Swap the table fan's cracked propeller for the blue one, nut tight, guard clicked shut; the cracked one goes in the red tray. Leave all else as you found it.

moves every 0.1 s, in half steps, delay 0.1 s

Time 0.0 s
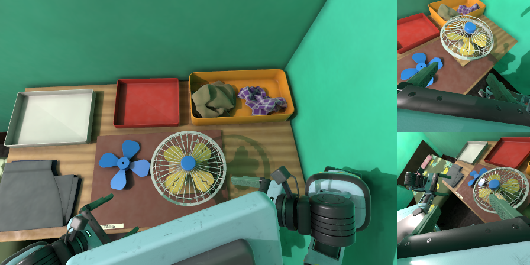C568 R521635262421557520547538579110e610661274 L452670256554566553568504427110e379694203

hold
R500494500 L500494500e495488494
R500480497e508476494 L500480500e490466485
R500464497e512458490 L500464497e488446479
R500450497503500500500e511448488 L500450497503500500500e489436480
R502444499e507444489 L500444500e491432486
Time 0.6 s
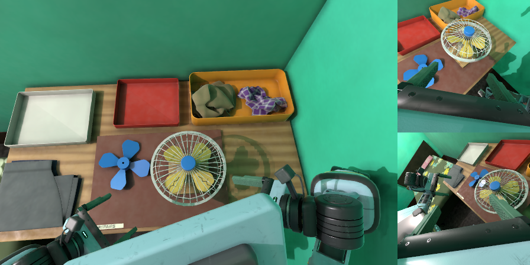C568 R521627262420557520547538580110e611653272 L452663255553565554568504427110e376683199

R502448499e507448489 L500446500e493436488
R500458500e507456489 L500458500e496446485
R498462501e507460489 L500464500e497452484
R500468503e508466488 L500468500e499454483
R503482503497500500500e513476484 L501482502497500500500e500462474
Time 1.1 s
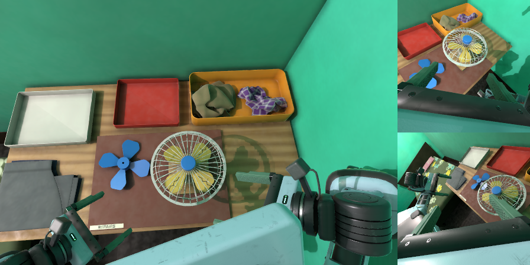C568 R520615262420557520547537580110e613641269 L452651255554565554568505427110e375668195

R504498505e511490488 Le499480477
L504502499
hold
L510494497
hold
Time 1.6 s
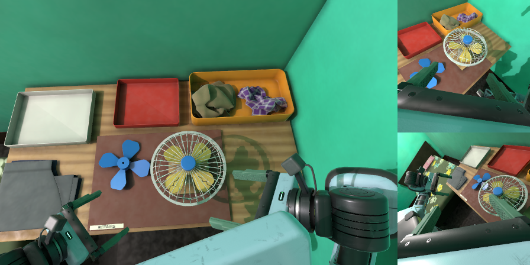C568 R519615262421558519547538580110e614640268 L450651256554565553568503427110e375665192

hold
B500503496
B499508491
B499513485
B499517480
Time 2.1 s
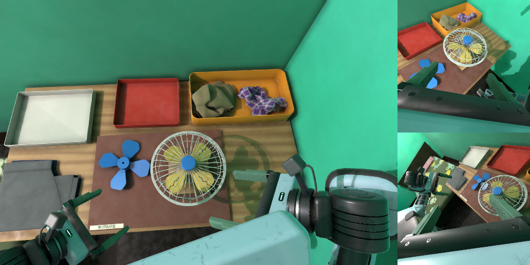C568 R519615262421558521549538579110e614640264 L450651257555566552566503425110e373665195

B499521476
R506498498 B499524473
B499528470
B499531467
B500533464
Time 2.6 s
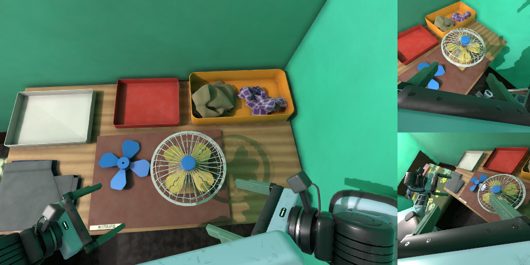C568 R518615258423557529556538573110e612640253 L449650260560566546559504419110e365665205

B500535461
B499536459
B499537458
B499537458
B499537458
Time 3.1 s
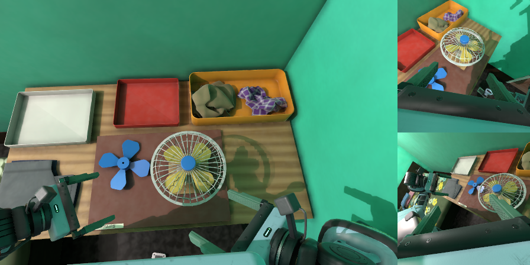C568 R512615254429557540567538564110e604640235 L444650266566566536545504411110e354665225

B499536459
B499535461
B499532463
B499530465
B499527469
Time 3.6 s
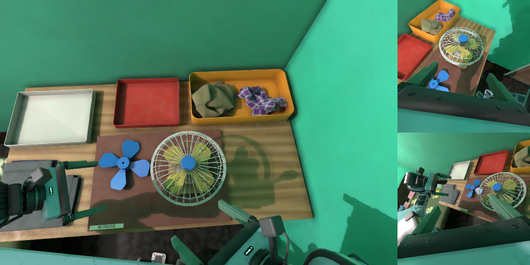C568 R505615250436558552577538552110e592640214 L440651273571566525530504405110e344665249

B499524473
B499520477
B499516482
B499511487
B500507492
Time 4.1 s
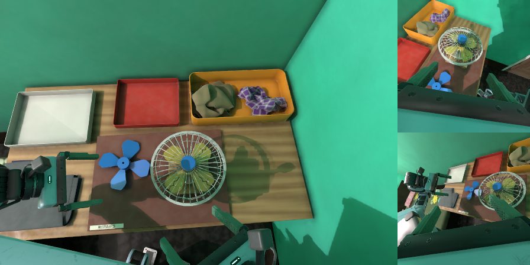C568 R502615248441558556581538545110e586639206 L439651277573565519522504403110e341665261

hold
hold
hold
hold
hold
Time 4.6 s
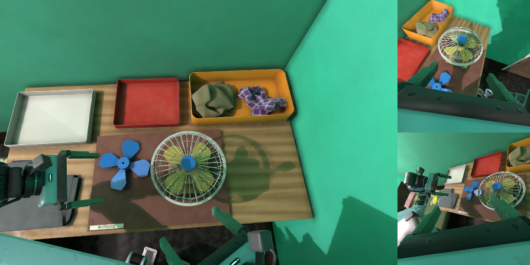C568 R502615248441558557581538545110e585639206 L439650277573566519522504403110e341665262

hold
hold
hold
R499520514502504496495 L491510520498484501486
R497544531502508493486 L481520544497464505464
R495568548504510489500 L473530561492446506500
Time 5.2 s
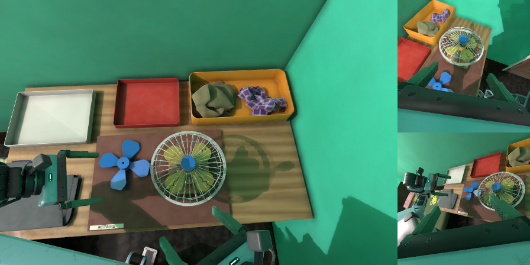C568 R502618251444558558582536544098e585641206 L438652281571566525530503405099e339665261

R495586561504514483490 L467534571491434508464
R496596568503518482500 L464538573491426508500
R495596569503520482492 L462538570491424508500
R495596569502518480500 L461538563491426508500
R496598568501518479500 L463536556492430506500e534504529
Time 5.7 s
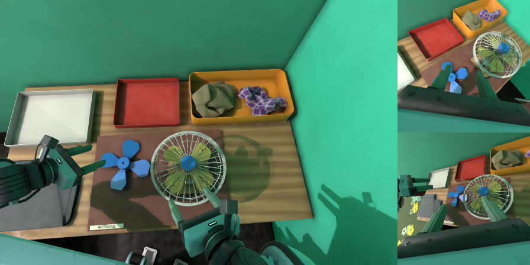C568 R501642268463564567593521531078e580651212 L428662299540574555581499442056e344665265

R496598568501520479500 L470530545494446505500e522490521
R496596568498520478500 L479522531495464504500e507484512
R497590562496516483500 L487510516498482501500e501488504
R496580555496514485500 L497504505500494500500e501496502
R496556539498510488500
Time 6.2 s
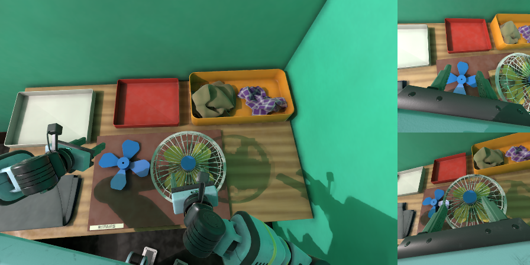C568 R500669286486571569599504516078e571659220 L422668308516577561597500475056e346662268

R499536524499506493500
R500518510
R500504503
hold
hold
R500522513500500500494 L511500501496518501500
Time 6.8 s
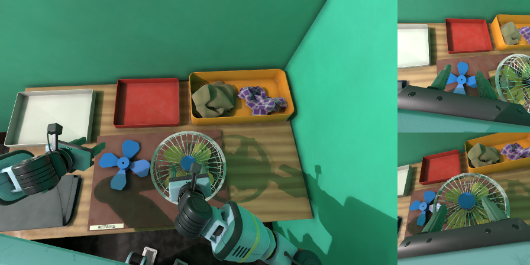C568 R500675290492572569599500512078e569661221 L423668308516577561597500475056e347662268

R502544524500500500489 L524500501494538502500
R502552527 L531502500494552502500
R500544526 L536502499493560504500
R499536521 L530500499494550502500
R498526517501500502472 L520498499497534503500
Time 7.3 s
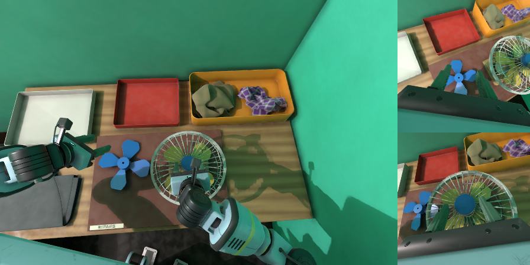C568 R500685296492572569599500512067e568666221 L429668308534581548582500442056e345662267

R498516510 L510500500498518501500
R500504503500500500500
hold
hold
hold
R500482503 L519506498507518512500
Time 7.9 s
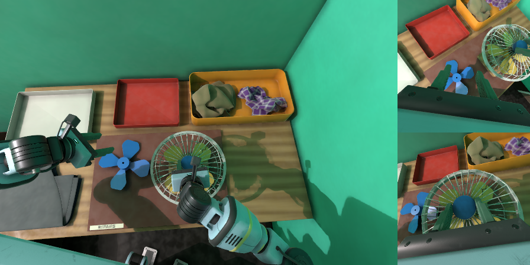C568 R500689298492572569599500512050e567668220 L432668308540582541571500430056e346662267

R500462503 L539514494513540525500
R500442500 L558518491516560536500
R503444497e502464512 L568522488520576543500
R511450501500502500500 L571522488522586546500
R527460504500506500500 L569522487520590546500
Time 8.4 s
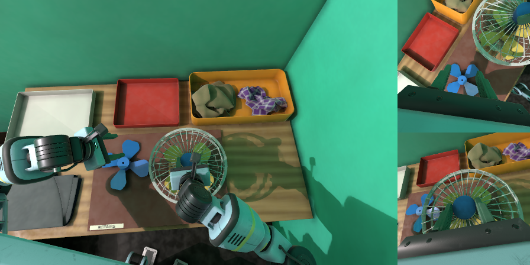C568 R500677298492572569599500512050e567661223 L445673306534588534524527407056e362662278

R555476507500510500500 L568522488517592543500
R584488511500516500500 L568522488515594540500
R604496513501520502500 L568522488513596538500
R614502513501524502500 L568522488511596535500
R618502514500524500500 L567522487507598533500
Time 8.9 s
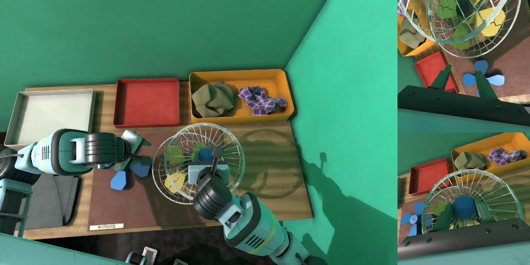C568 R520673301501572569600501498050e576659215 L464679303522595522433532433056e384657285

R618502514502524499500e535490461 L567520487505598532500
R618502514502524499500e530486465 L566520489504600527500
R617500513500524500500 L566520489502600524500
R617498513500524500500 L568520488498600523500
R615500514500522500500 L569522487497600521500
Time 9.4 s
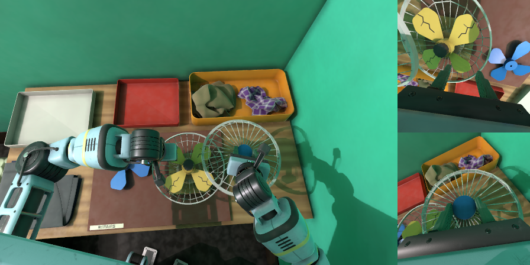C568 R550674304516572568597500477050e583657207 L481684300511599511401510509056e401652287

R607498513502520499500 L568520488496596517500
R593496509502518499500 L561518489493586514500
R565496506500512500500 L546514493494562508500
R539496504500506500500 L532510495495538504500
R517498502 L514504499498518501500
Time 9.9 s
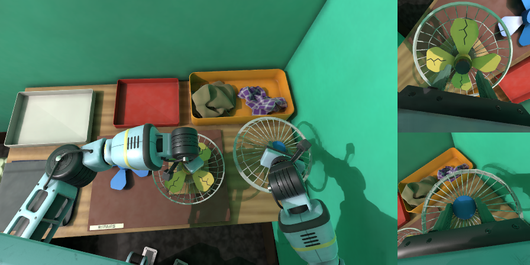C568 R578674306527572564592501460050e586656202 L499690297500600500440500580056e425648282

L504500499
hold
hold
L491510502500500500500
L484520503
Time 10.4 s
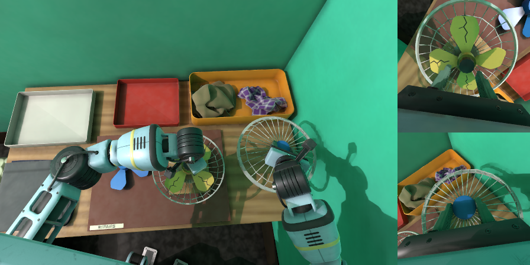C568 R579674307528572564592500460050e586656202 L500690297500600500444500583056e425648282

L487526503
L496526501
L500522500
L500518500
R500498500 L499512498
